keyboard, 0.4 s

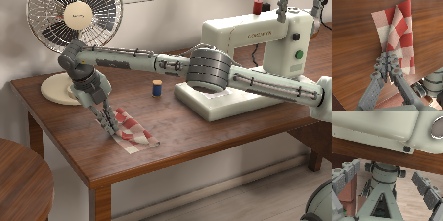R 400 502 1497, 0 100 0, 86 0 52, 116. L -106 743 1262, 35 91 22, 77 -42 49, 2. Camera 1533, 3 48 88, 100 -5 0

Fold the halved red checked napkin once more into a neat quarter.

L> a6 r19 s4 k2 e1 j4 z31
